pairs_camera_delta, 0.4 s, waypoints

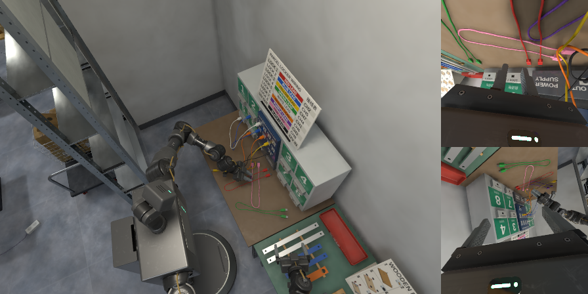R 310 450 1239, 2 -43 90, -99 8 6, 110. L 179 183 1669, 73 42 53, 16 -87 47, 28. Base. Camera 1643, -10 -49 -86

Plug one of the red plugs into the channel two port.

R: position x=+0 y=+0 z=+0 | L: position x=+75 y=-5 z=+23 rotation rx=-2.4 ry=-12.2 rz=-21.0
